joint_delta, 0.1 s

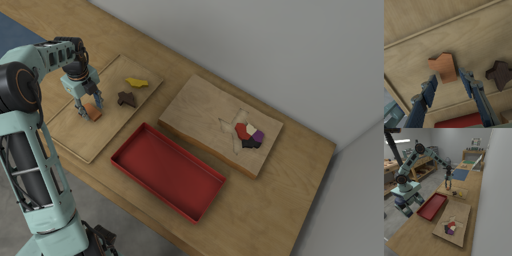R joints -61 44 -25 91 16 53 126, 421 347 48, -1 -11 -99, 100 -9 0, 53. Torso joints 380. Base. Camera 54 -160 1015, 46 16 -87, 53 -84 12

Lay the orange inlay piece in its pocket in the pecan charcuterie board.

R503510504501503488496500 B500500500
